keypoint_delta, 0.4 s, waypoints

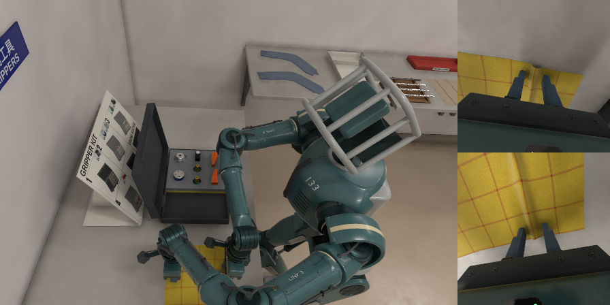R 78 984 448, -17 98 0, -3 0 100, 33. L -80 985 440, -1 100 0, -3 0 100, 33. Base. Camera 999, 6 71 70, 100 -9 0

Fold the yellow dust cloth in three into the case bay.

R500503500500500504500500495 L500503499501500495501500506 B500500500
